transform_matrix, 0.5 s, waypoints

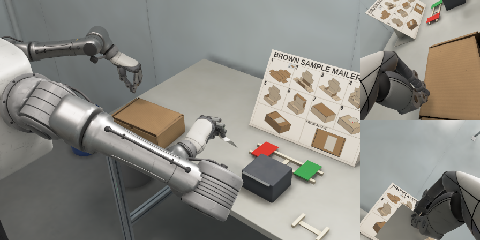R 571 -280 1005, 82 3 -58, 58 2 82, 0, tips 18 45 132, 23 56 134, 6 55 135, -11 47 129. L 638 205 954, 0 0 -100, -59 81 0, 0, tips 19 -52 132, 25 -58 137, 5 -48 131, -11 -56 132. Base. Camera -290 -1040 1846, 56 60 -57, 69 -72 -8
right matrix: -0.032 0.577 0.816 0.571 0.999 0.020 0.026 -0.280 -0.001 0.816 -0.577 1.005; gripper: 0.000; thumb: 0.018 0.045 0.132; index: 0.023 0.056 0.134; middle: 0.006 0.055 0.135; ring: -0.011 0.047 0.129
left matrix: -0.809 -0.588 -0.005 0.638 -0.588 0.809 0.001 0.205 0.003 0.004 -1.000 0.954; gripper: 0.000; thumb: 0.019 -0.052 0.132; index: 0.025 -0.058 0.137; middle: 0.005 -0.048 0.131; ring: -0.011 -0.056 0.132
base: 0.000 0.000 0.000

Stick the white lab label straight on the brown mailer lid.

right matrix: -0.066 0.575 0.816 0.584 0.998 0.038 0.053 -0.156 -0.001 0.817 -0.576 1.017; thumb: 0.016 0.067 0.122; index: 0.021 0.039 0.126; middle: 0.006 0.045 0.129
left matrix: -0.809 -0.588 -0.005 0.638 -0.588 0.809 0.001 0.205 0.004 0.004 -1.000 0.953; thumb: 0.021 -0.076 0.119; index: 0.021 -0.037 0.127; middle: 0.005 -0.046 0.130
